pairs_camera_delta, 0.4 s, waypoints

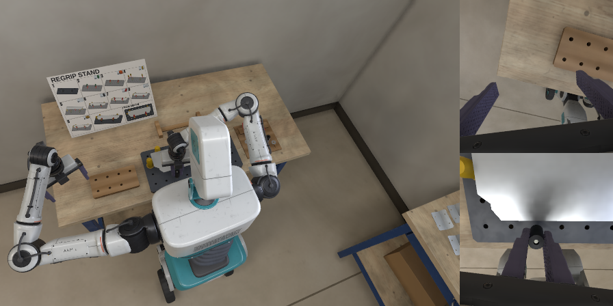R -239 88 1376, -15 50 86, 96 -13 24, 22. L -612 131 1161, -15 47 87, 70 -57 43, 128. Base. Camera 1328, 15 -48 -87

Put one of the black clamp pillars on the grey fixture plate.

R: position x=-1 y=+3 z=+5 grip=-22 | L: position x=+0 y=+0 z=+0 | base forward=+0 left=+0 turn_left=+0.0
